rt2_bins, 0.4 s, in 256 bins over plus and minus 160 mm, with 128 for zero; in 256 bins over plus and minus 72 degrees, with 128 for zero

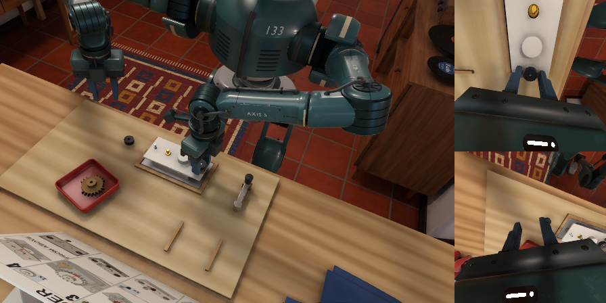R 369 -278 134, 0 0 -100, -53 85 0, 37. L 401 12 59, 0 0 -100, -98 18 0, 34. Base. Camera 875 207 737, -62 -17 -77, -39 91 11

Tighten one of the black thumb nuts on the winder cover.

0 128 128 128 128 128 128 169 128 128 129 128 128 128 197 128 128 128
